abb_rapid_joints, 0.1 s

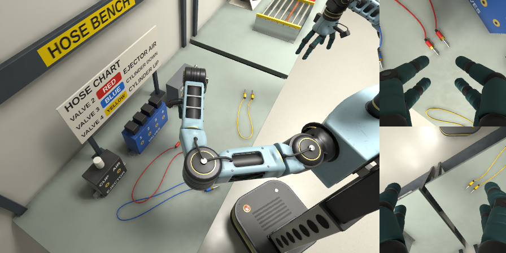R joints 103 47 -69 108 -71 115 157, 404 -177 315, 0 0 -100, 0 100 0, 112, tips 19 -66 131, 19 66 131, -19 66 131, -19 -66 131. L joints 104 78 -99 109 -91 96 19, 436 387 163, 2 11 -99, 98 -21 0, 35, tips 19 25 131, 19 -26 131, -19 -26 131, -19 27 131. Torso joints 705. Base. Camera -44 647 913, 49 -28 -82, -48 -87 1
T_ROB_R: MoveAbsJ [102.6,46.5,-69.1,107.5,-71.1,115.2,156.9], vmax, fine, tool0;
T_ROB_R: g_MoveTo 111.7;
T_ROB_R: Set_thumb [18.6,-65.8,131.2];
T_ROB_R: Set_index [18.6,65.7,131.2];
T_ROB_R: Set_middle [-18.6,65.7,131.2];
T_ROB_R: Set_ring [-18.6,-65.7,131.2];
T_ROB_L: MoveAbsJ [104.3,77.5,-98.8,109.3,-91.4,95.9,19.2], vmax, fine, tool0;
T_ROB_L: g_MoveTo 35.2;
T_ROB_L: Set_thumb [18.6,25.0,131.3];
T_ROB_L: Set_index [18.6,-26.4,131.5];
T_ROB_L: Set_middle [-18.6,-26.4,131.5];
T_ROB_L: Set_ring [-18.6,26.5,131.4];
Set_torso [704.8];
Set_base [0.0,0.0,0.0];

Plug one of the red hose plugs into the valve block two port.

T_ROB_R: MoveAbsJ [102.6,46.5,-69.2,107.5,-71.2,115.2,156.9], vmax, fine, tool0;
T_ROB_L: MoveAbsJ [99.8,79.1,-101.2,105.2,-95.6,92.8,34.4], vmax, fine, tool0;
T_ROB_L: g_MoveTo 28.4;
T_ROB_L: Set_thumb [18.6,24.0,131.3];
T_ROB_L: Set_index [18.6,-24.4,131.5];
T_ROB_L: Set_middle [-18.6,-24.4,131.5];
T_ROB_L: Set_ring [-18.6,24.5,131.4];
